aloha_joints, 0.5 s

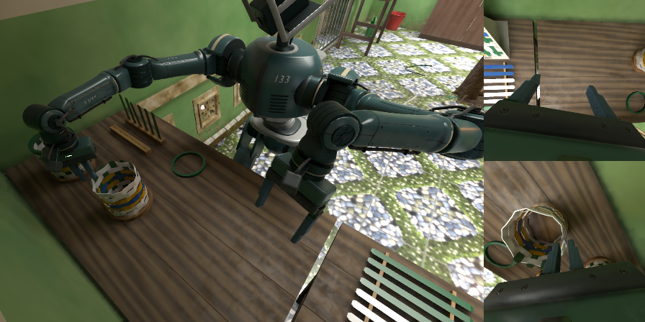R joints 96 26 -94 42 -86 93 -48, 631 -285 186, 1 0 -100, 89 -45 0, 15. L joints 128 59 -106 106 -80 81 31, 488 269 320, 38 -10 -92, -25 -97 0, 90. Torso joints 351. Base. Camera 718 337 732, -56 -39 -74, -59 81 2
[2.226, 1.038, -1.851, 1.850, -1.389, 1.417, 0.550, 0.81, 1.675, 0.454, -1.632, 0.727, -1.497, 1.625, -0.835, 0.14, 0.351, 0.000, 0.000, 0.000]

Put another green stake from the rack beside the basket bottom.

[2.226, 1.038, -1.851, 1.851, -1.389, 1.417, 0.551, 0.81, 1.718, 0.912, -1.621, 1.258, -1.505, 1.659, -0.882, 0.17, 0.351, 0.000, 0.000, 0.000]
